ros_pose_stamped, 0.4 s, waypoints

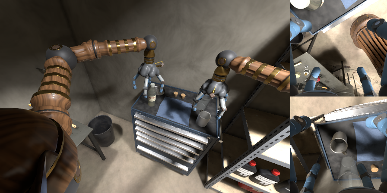R 716 -103 1197, -6 -7 -100, 82 57 -9, 153, tips 0 -87 179, 86 0 179, 0 86 179, -86 0 179. L 690 283 1227, -10 -1 -100, 25 -97 -2, 155, tips 0 89 179, 85 0 179, 0 -85 179, -85 0 179. Camera 116 37 1697, 69 32 -66, 42 -91 0
right_pose: {position: {x: 0.7156, y: -0.1028, z: 1.1974}, orientation: {x: -0.464, y: -0.885, z: 0.043, w: 0.012}}
right_gripper: {position: 0.1533}
right_thumb: {thumb_x: 0.0000, thumb_y: -0.0869, thumb_z: 0.1789}
right_index: {index_x: 0.0858, index_y: 0.0000, index_z: 0.1786}
right_middle: {middle_x: 0.0000, middle_y: 0.0860, middle_z: 0.1787}
right_ring: {ring_x: -0.0858, ring_y: 0.0000, ring_z: 0.1786}
left_pose: {position: {x: 0.6895, y: 0.2831, z: 1.2272}, orientation: {x: -0.991, y: -0.127, z: 0.050, w: 0.003}}
left_gripper: {position: 0.1546}
left_thumb: {thumb_x: 0.0000, thumb_y: 0.0887, thumb_z: 0.1788}
left_index: {index_x: 0.0853, index_y: 0.0000, index_z: 0.1787}
left_middle: {middle_x: 0.0000, middle_y: -0.0855, middle_z: 0.1787}
left_ring: {ring_x: -0.0852, ring_y: 0.0000, ring_z: 0.1787}

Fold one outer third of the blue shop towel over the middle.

right_pose: {position: {x: 0.7123, y: -0.0735, z: 1.1758}, orientation: {x: -0.567, y: -0.821, z: 0.060, w: 0.025}}
right_gripper: {position: 0.1374}
right_thumb: {thumb_x: 0.0000, thumb_y: -0.0821, thumb_z: 0.1789}
right_index: {index_x: 0.0743, index_y: 0.0000, index_z: 0.1786}
right_middle: {middle_x: 0.0000, middle_y: 0.0744, middle_z: 0.1786}
right_ring: {ring_x: -0.0743, ring_y: 0.0000, ring_z: 0.1786}
left_pose: {position: {x: 0.6938, y: 0.2489, z: 1.2014}, orientation: {x: -0.985, y: -0.160, z: 0.067, w: -0.002}}
left_gripper: {position: 0.1322}
left_thumb: {thumb_x: 0.0000, thumb_y: 0.0826, thumb_z: 0.1790}
left_index: {index_x: 0.0774, index_y: 0.0000, index_z: 0.1788}
left_middle: {middle_x: 0.0000, middle_y: -0.0781, middle_z: 0.1789}
left_ring: {ring_x: -0.0773, ring_y: 0.0000, ring_z: 0.1788}
